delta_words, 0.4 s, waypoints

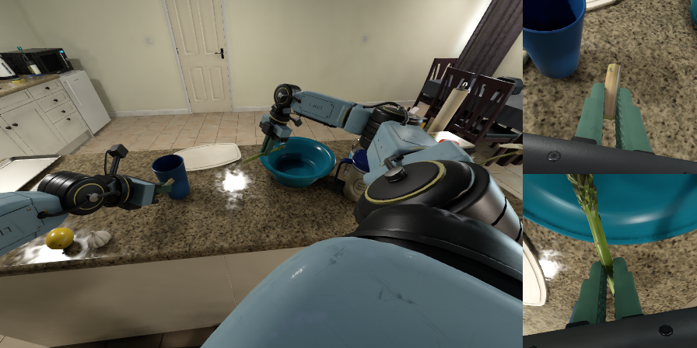R 15 383 599, -33 94 -5, 57 16 -80, 9. L -275 367 386, 24 64 73, 95 0 -32, 12. Camera 540, 0 64 77, 100 0 0

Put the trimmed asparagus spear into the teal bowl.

R right 134 down 19 away 59 cw 6 close 9 L right 0 close 12
